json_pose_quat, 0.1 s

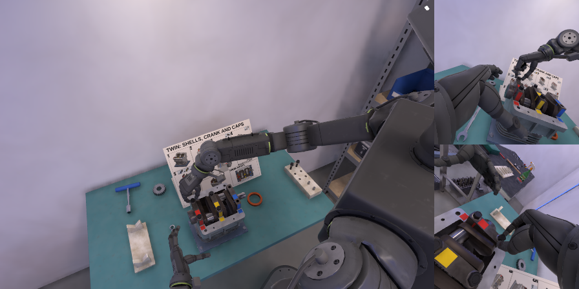R 528 102 228, 0 0 -100, 30 95 0, 7, tips 15 26 104, 13 54 106, 6 37 59, -8 35 52, -18 34 47. L 417 206 226, 13 -92 -36, -98 -7 -20, 81, tips 12 25 95, 18 -104 95, 3 -104 96, -10 -104 93, -24 -101 75. Base. Camera 137 363 976, 48 -50 -72, -75 -66 -4
{"right": {"position": [0.528, 0.102, 0.228], "rotation": [0.001, -0.150, -0.989, 0.000], "gripper": 0.007, "thumb": [0.015, 0.026, 0.104], "index": [0.013, 0.054, 0.106], "middle": [0.006, 0.037, 0.059], "ring": [-0.008, 0.035, 0.052], "little": [-0.018, 0.034, 0.047]}, "left": {"position": [0.417, 0.206, 0.226], "rotation": [0.324, 0.563, -0.601, 0.466], "gripper": 0.081, "thumb": [0.012, 0.025, 0.095], "index": [0.018, -0.104, 0.095], "middle": [0.003, -0.104, 0.096], "ring": [-0.010, -0.104, 0.093], "little": [-0.024, -0.101, 0.075]}, "base": [0.000, 0.000, 0.000]}

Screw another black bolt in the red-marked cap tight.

{"right": {"gripper": 0.009, "thumb": [0.008, 0.025, 0.104], "index": [0.019, 0.054, 0.106], "middle": [0.006, 0.037, 0.058], "ring": [-0.008, 0.035, 0.051]}, "left": {"thumb": [0.013, 0.026, 0.094], "middle": [0.004, -0.105, 0.096], "little": [-0.024, -0.100, 0.076]}}
